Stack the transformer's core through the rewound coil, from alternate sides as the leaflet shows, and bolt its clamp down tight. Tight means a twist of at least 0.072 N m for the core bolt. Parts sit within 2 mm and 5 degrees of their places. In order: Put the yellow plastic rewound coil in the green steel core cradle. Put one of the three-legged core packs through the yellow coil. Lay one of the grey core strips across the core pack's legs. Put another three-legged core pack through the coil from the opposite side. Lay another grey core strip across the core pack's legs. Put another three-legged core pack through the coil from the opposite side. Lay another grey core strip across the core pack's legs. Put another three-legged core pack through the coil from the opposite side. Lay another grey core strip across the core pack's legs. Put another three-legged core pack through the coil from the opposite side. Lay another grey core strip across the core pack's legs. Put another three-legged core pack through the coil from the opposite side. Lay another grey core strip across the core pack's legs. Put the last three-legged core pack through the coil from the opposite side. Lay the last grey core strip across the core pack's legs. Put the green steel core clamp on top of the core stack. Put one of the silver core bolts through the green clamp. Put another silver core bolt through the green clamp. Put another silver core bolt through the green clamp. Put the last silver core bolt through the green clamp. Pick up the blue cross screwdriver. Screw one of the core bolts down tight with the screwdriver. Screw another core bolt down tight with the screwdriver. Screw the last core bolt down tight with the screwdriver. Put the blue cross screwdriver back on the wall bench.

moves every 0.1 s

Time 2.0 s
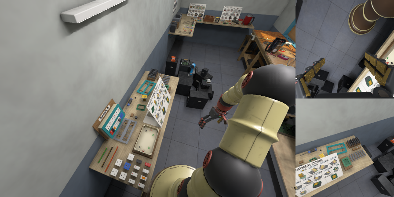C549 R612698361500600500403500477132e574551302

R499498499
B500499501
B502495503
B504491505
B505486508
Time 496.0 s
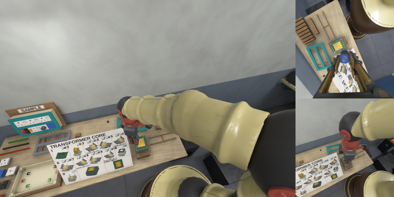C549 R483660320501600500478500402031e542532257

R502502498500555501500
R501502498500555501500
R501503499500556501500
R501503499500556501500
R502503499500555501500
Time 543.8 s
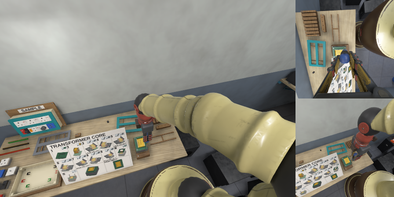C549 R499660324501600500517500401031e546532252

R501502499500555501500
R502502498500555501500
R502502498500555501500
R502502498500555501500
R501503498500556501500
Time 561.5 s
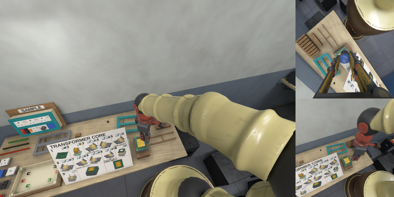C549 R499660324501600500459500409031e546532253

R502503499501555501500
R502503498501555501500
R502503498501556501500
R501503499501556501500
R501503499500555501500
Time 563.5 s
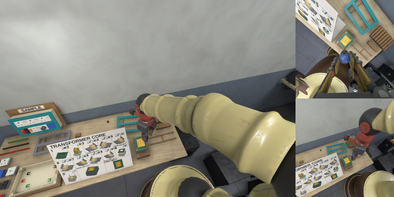C549 R499660324500600500550500587031e546532252

R501498498500500500500
R501495499
R502493499
R503494500500497500500
R503496500500479500500
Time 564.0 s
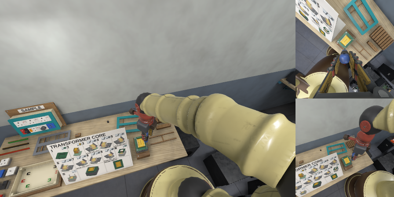C549 R499659323500600500548500588031e547532250

R502498500500458500500
R501498500500448500500
R501498500500446500500
R501498499500446501500
R502498499500446501500
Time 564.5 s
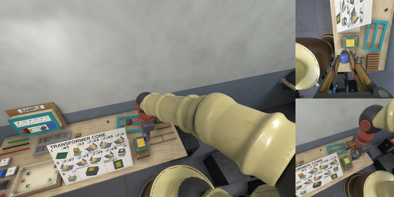C549 R499659324500600500465500594031e547532251

R502499499500446500500
R501499499500445500500
R501499499500445500500
R501498500500445500500
R501498500500446500500
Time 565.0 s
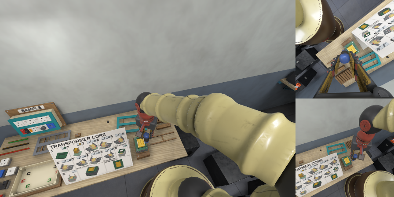C549 R499659323500600500405500532031e547532251

R501499500500446500500
R501499499500446500500
R501498499500445500500
R501497499500445500500
R502498500500445500500
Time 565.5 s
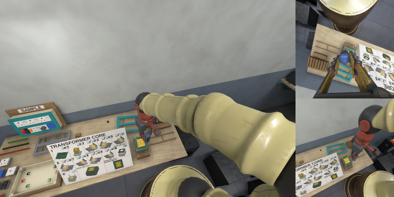C549 R499659323501600500427500432031e547532251

R502498500500446501500
R502498500500446501500
R501498499500446500500
R501499499500445500500
R500498499500445500500
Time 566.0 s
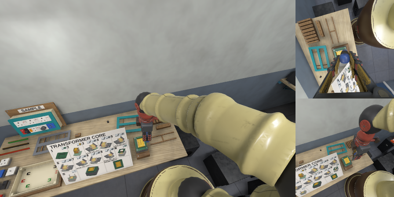C549 R499659324500600500516500401031e547532251

R501498499500446500500
R501498499501446500500
R502499499500449501500
R502499499500467500500
R502499499500487500500
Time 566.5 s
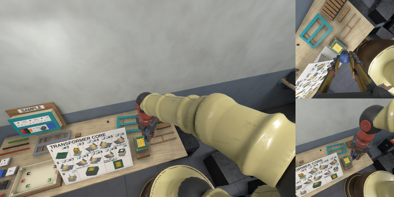C549 R500659324500600500585500448031e547532251

R501498499
hold
R501498499
R501499499
R501500499
R501502499
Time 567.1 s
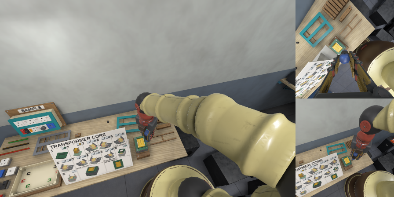C549 R499659324500600500586500450031e547532251

R501503499
R501504499
R502503499
R502502499
hold
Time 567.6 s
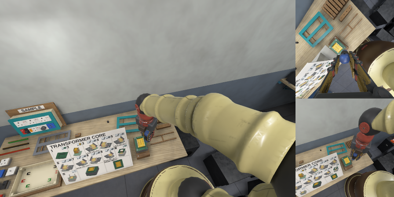C549 R499660324500600500586500450031e546532252

R501502499
hold
hold
R501502498
R500503498500503500500
